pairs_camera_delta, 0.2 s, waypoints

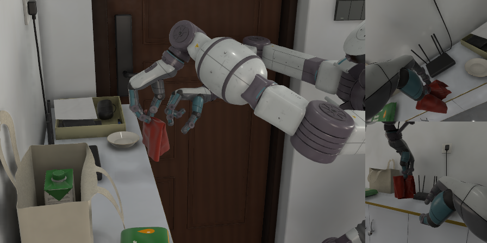R -17 8 1661, -33 88 -34, -83 -44 -33, 19, tips 22 28 153, 23 81 154, 8 54 92. L -104 -18 1466, -1 93 37, 98 -7 20, 0, tips 23 -48 151, 32 -65 154, 5 -57 152. Camera 1679, 1 -93 -37

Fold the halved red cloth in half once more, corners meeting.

R: position x=-15 y=-10 z=-27 rotation rx=-4.9 ry=+0.3 rz=-8.8 grip=+1 thumb thumb_x=+0 thumb_y=+0 thumb_z=+0 index index_x=+0 index_y=+2 index_z=+0 middle middle_x=+0 middle_y=+0 middle_z=+1 | L: position x=+14 y=-5 z=-15 rotation rx=+0.0 ry=+0.0 rz=-0.2 thumb thumb_x=+2 thumb_y=-26 thumb_z=-11 index index_x=-3 index_y=+18 index_z=-9 middle middle_x=+2 middle_y=+7 middle_z=-4
